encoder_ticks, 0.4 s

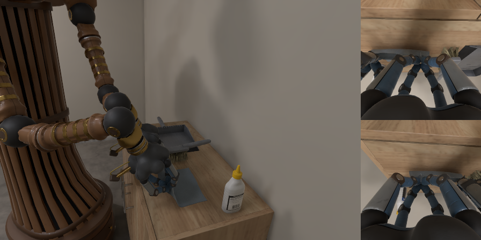R joints 17 28 -21 86 30 -88 -84, 810 -153 73, 33 38 -87, -12 93 36, 4, tips 0 -13 175, 12 1 175, 0 11 174, -10 -1 173. L joints -22 33 -22 78 -19 -106 37, 724 -55 73, 35 36 -87, -93 5 -35, 6, tips 0 14 177, 13 -1 177, 0 -11 177, -11 1 176. Torso joints 409. Camera 1070 -666 552, -37 84 -39, 91 42 5
2236,2361,1804,3025,2389,1042,1098,4,0,-13,175,12,1,175,0,11,174,-10,-1,173,1799,2418,1795,2936,1833,845,2464,6,0,14,177,13,-1,177,0,-11,177,-11,1,176,409

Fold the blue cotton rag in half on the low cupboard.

2188,2404,1802,2954,2373,1095,1156,0,0,-7,171,0,0,168,0,0,168,0,0,167,1837,2426,1803,2916,1836,881,2418,0,0,9,175,6,0,174,0,-6,173,-6,0,173,409
